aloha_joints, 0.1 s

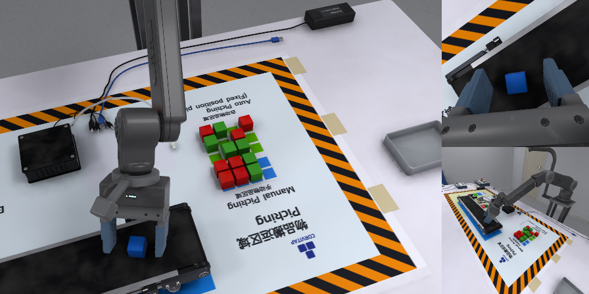R joints 12 73 48 -18 23 26, 690 -214 91, 56 -24 -79, -39 -92 0, 68. Camera 1034 -196 731, -59 21 -78, 32 95 1
[0.206, 1.274, 0.844, -0.320, 0.397, 0.453, 0.73]

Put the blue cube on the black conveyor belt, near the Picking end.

[0.201, 1.151, 1.010, -0.348, 0.370, 0.489, 1.00]
